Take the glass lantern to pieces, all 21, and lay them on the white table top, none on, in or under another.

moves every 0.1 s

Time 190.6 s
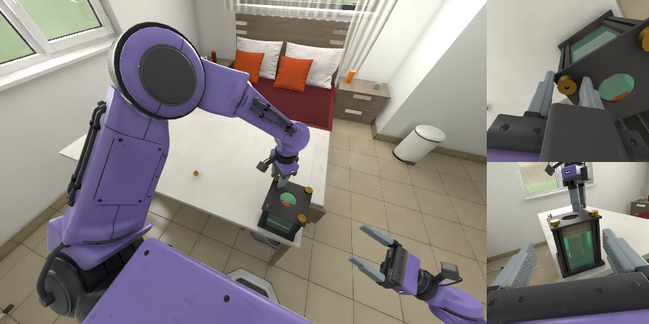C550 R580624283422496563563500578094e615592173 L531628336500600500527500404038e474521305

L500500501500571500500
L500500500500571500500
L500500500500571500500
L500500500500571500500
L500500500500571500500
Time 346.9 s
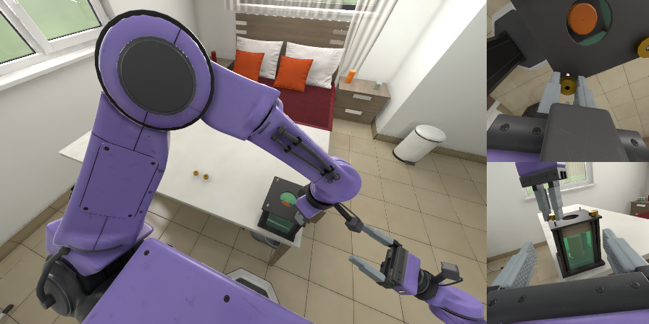C550 R580624283422497563563500578094e615591172 L545624300499600500587501549023e479518296

L498487501500501500500
L487483507500505500500
L475485513500511500500
L464490520500516500500e462494518
L460496523499518500500e460498522
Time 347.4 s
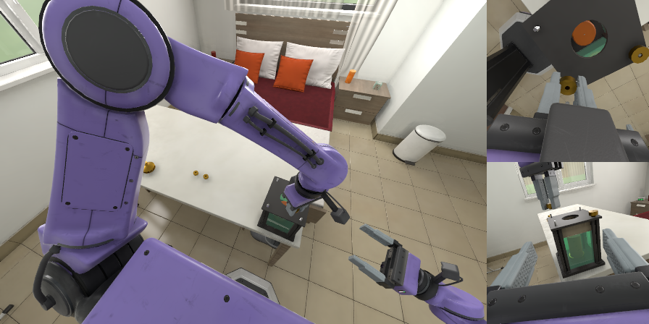C550 R580624283422496563563500578094e615592173 L538618304500600501592500539023e470515299

L459500524499519500500e459501522
L460500524500520501500e460503519
L461501524500520501500
L461501524500520501500
L460502524500519500500
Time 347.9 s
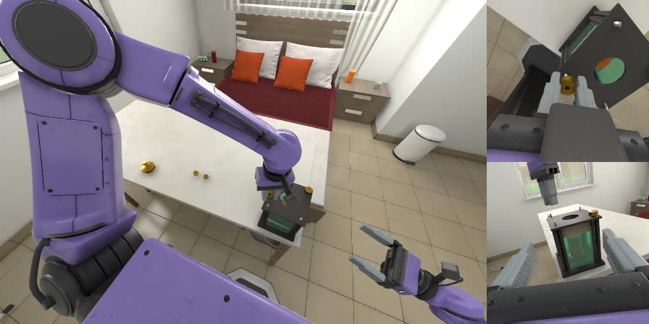C550 R580624283422496563563500578094e615591172 L518618315500600500600500506023e451516308

L459502524500519500500e455510513
L459501523500519500500e453513511
L458502522500520501500e453515509
L456502523500520501500e451517504
L453504523500518501500e450519501
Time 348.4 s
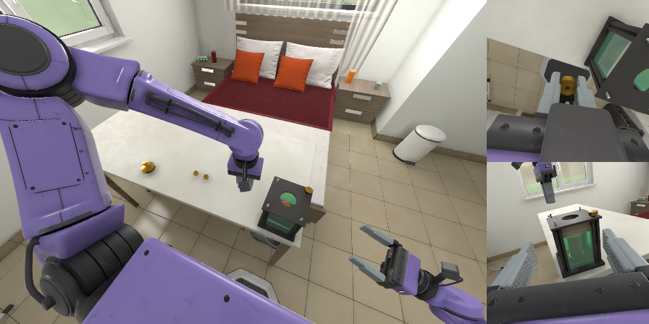C550 R580624283422496563563500578094e615591172 L499619326500600500597500475023e429522312

L452508525500514501500e451522500
L451514526500510501500
L451520525500506501500
L452524523
L453525523e463528493
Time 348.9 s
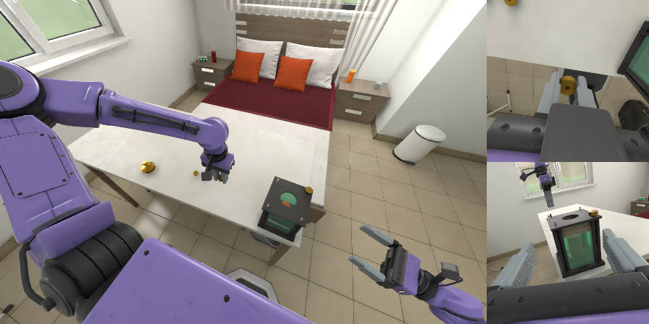C550 R580624283422497563563500578094e615591172 L477627336500600499593499463023e408533311

L454526523
L453525526
L452523528e468530488
L451523529
L451526529
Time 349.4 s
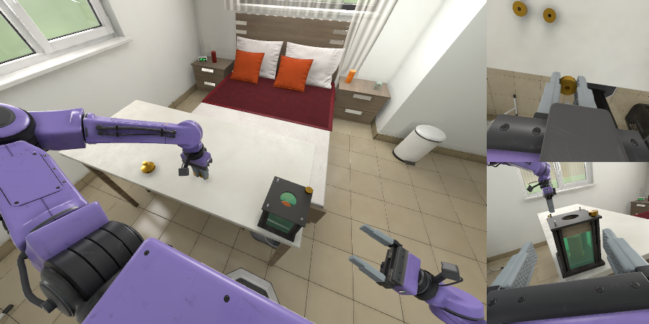C550 R580624283422497563563500578094e615591172 L456638348500600499593499463023e393547306

L451529528
L451532527e482531490
L455537524
L460543520
L472547513
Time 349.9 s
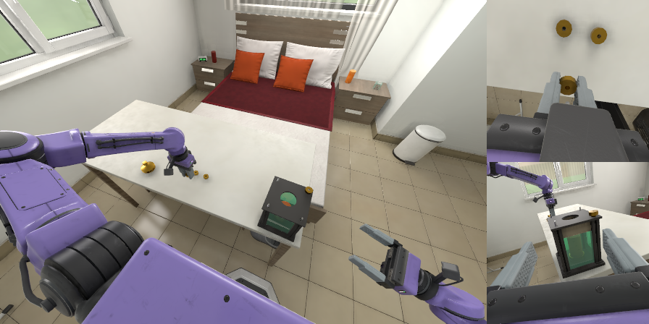C550 R580624283422497563563500578094e615591172 L437654358500600499593499463023e387560303

L484548507
L495539503
L499527502
L501513502
L500505501
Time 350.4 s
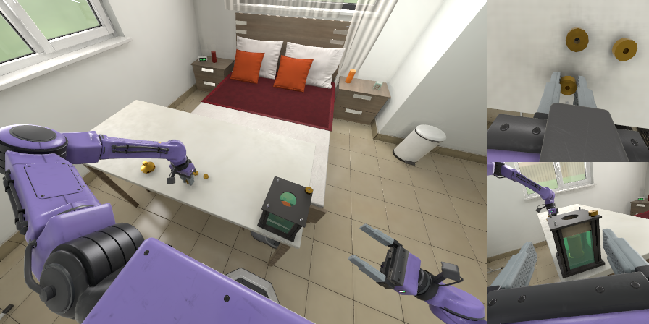C550 R580624283422497563563500578094e615591172 L434668359499600499593500464023e392561310

hold
hold
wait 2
L501500501
hold
L501502501
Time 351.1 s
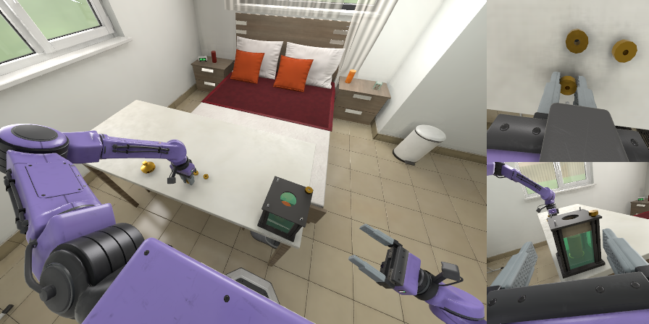C550 R580624283422497563563500578094e615591172 L434668360499600500593500464023e392561310

L501502501
L501503501
L501502501501500499500
L501503500
L501503500
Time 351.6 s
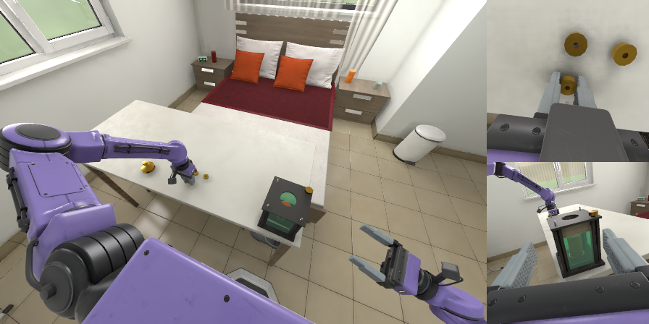C550 R580624283422497563563500578094e615591172 L435670360500600500593500464023e393561311

L501503500
L501502501
L501502501
L500502501
L500502501
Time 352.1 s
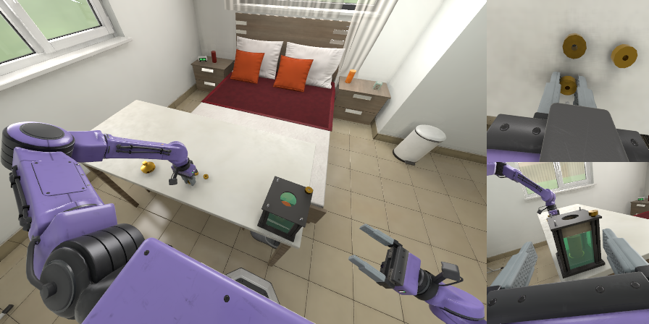C550 R580624283422497563563500578094e615591172 L435671360500600500593500464023e394561312

L500500500
hold
hold
hold
hold
hold
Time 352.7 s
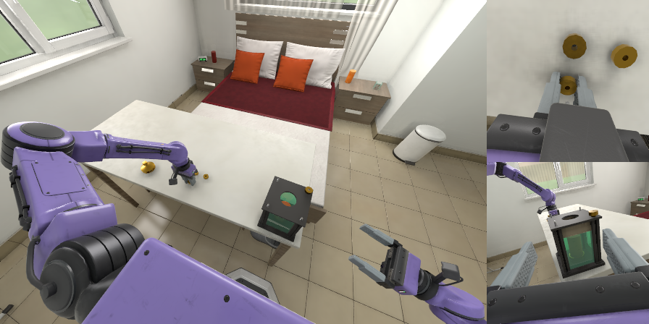C550 R580624283422497563563500578094e615591172 L435671360500600500593500464023e394561312

L499500500500500500517
hold
hold
hold
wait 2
L500493500
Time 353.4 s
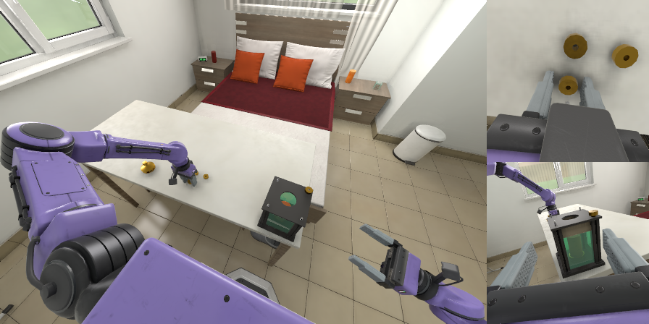C550 R580624283422497563563500578094e615591172 L435671360500600500593500464040e393561312

L501484500
L503470499500501500500
L508460497500503500500e488493484
L519456494500509500500e493491489
L531458490500515501500e501486497
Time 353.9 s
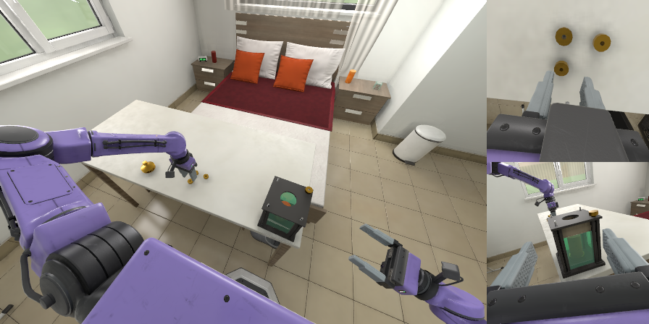C550 R580624283422496563563500578094e615592173 L439656359501600501591500458040e389559306

L539464486499519501500
L543471483499521501500
L543475483499522500500
L543476484499522500500e519482512
L541476486500522499500
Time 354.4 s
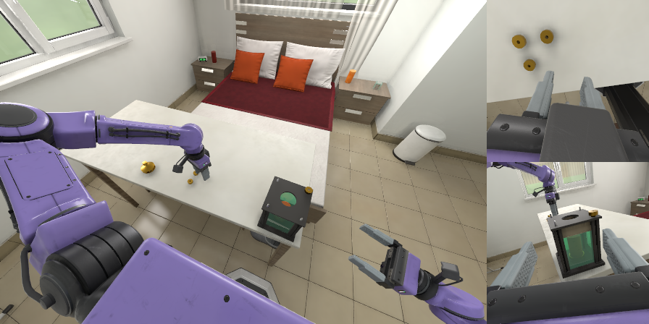C550 R580624283422496563563500578094e615591172 L458643352500600500572501431040e396549310

L541476486500522499500
L541477485500522500500
L542478485499521500500
L542478485499521500500e526485511
L542478487500522499500e526487510
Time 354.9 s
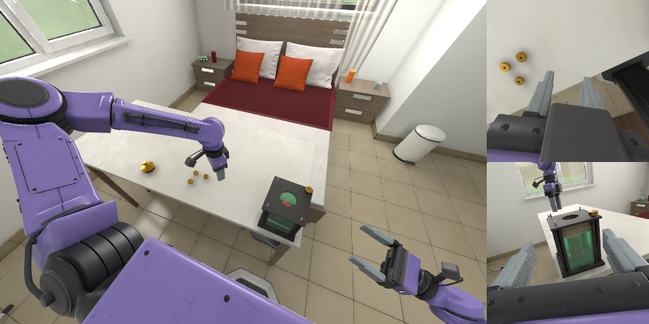C550 R580624283422496563563500578094e615591172 L477632346499600500545500411040e407541315

L542477487500522499500e527488510
L543476488500522499500e529487509
L544476486499521500500e530487508
L544477484500522500500e532488507
L546478483500522500500e534489507
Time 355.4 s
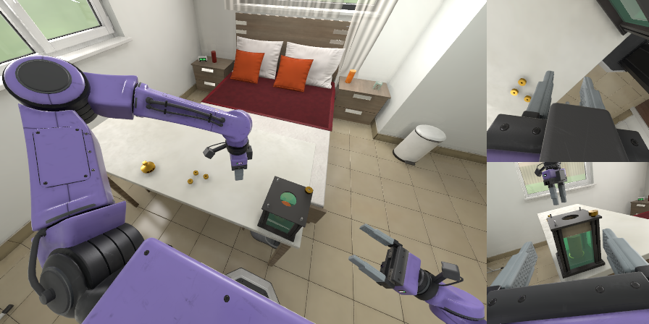C550 R580624283422497563563500578094e615591172 L495623340499600500515500401040e421535319

L548479484500522499500e536491507
L550482484499521499500e540494507
L552486485500521499500e543497506
L553492485500521499500e545501507
L554497486500522499500e547505506
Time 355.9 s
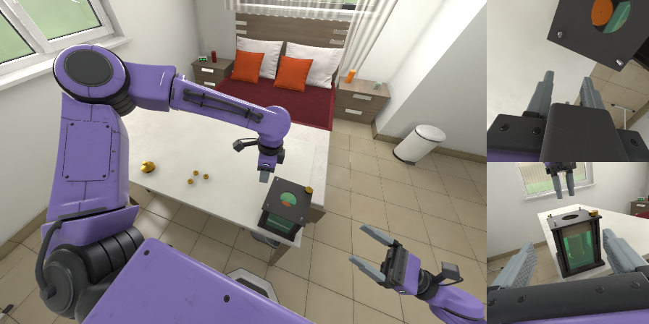C550 R580624283422497563563500578094e615592172 L520615332499600500478500403040e439532322

L555501488500522499500e549510506
L556504489500522499500e551513504
L558504490500522499500e552516501
L558504490500521499500e553517497
L555507489500519499500e550520495
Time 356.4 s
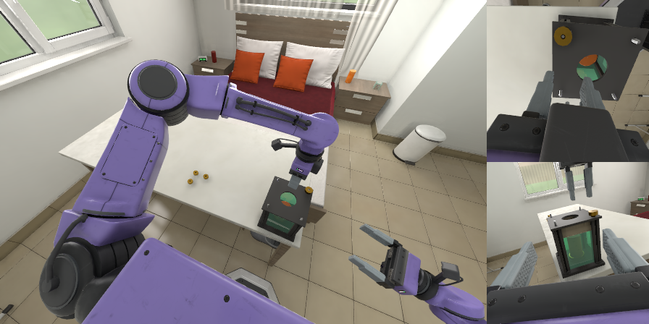C550 R580624283422497563563500578094e615591172 L543617328499600500449499414040e463538323

L548511489501515499500e544521494
L533515492501510499500e531518496
L518515496
L506510499
L501505501
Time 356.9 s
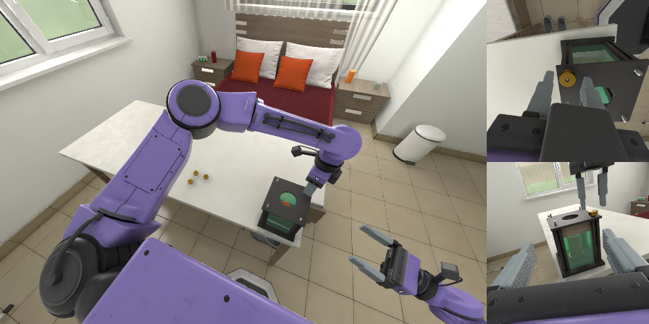C550 R580624283422496563563500578094e615591172 L557622324500600500436500423040e476545322

hold
hold
hold
L500502501
L500503501500500500497
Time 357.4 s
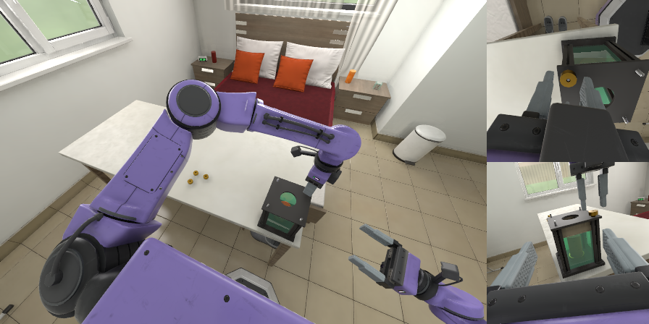C550 R580624283422496563563500578094e615591172 L557623325500600500437500423039e476545322

L499506501
L499509500500499500500
L498511500
L498511501
L498508501
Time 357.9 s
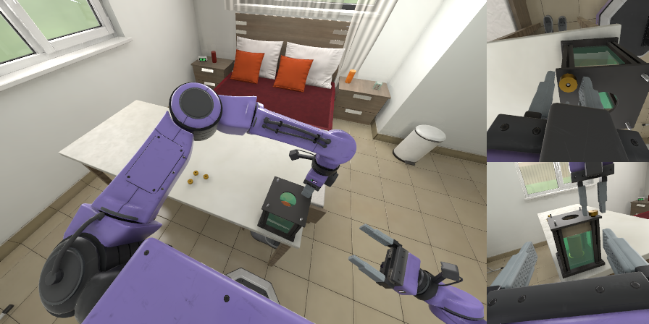C550 R580624283422497563563500578094e615591172 L557627325500600500437500422037e476547322

L499505500
L499503500
hold
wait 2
L500499500500500500497
hold
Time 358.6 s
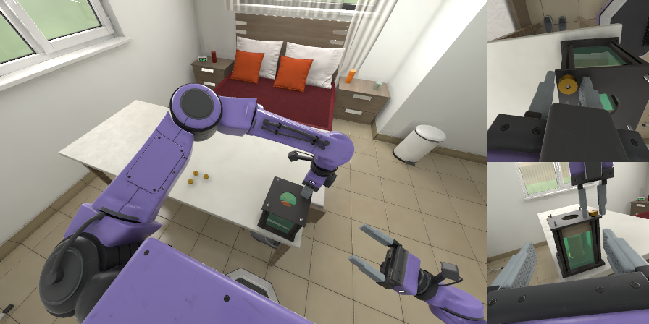C550 R580624283422497563563500578094e615591172 L556628325500600500437500422037e476547323

hold
L500500500500500500497
hold
L500500500500500500497
hold
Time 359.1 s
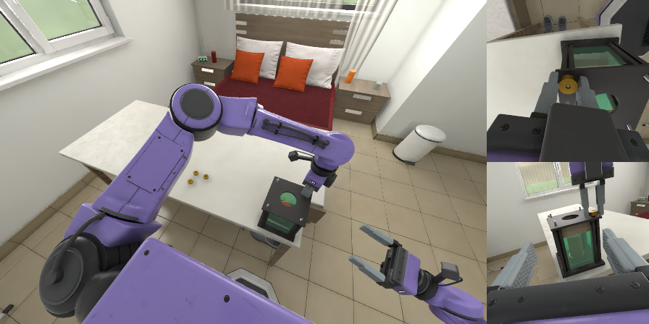C550 R580624283422497563563500578094e615591172 L556628325500600500437500422028e476547323

L500500500500500500497
hold
L500500500500500500497
hold
L500500501500500500497
L500500501500500500497
L500500500500500500497
L500500500500500500497
L500500500500500500497
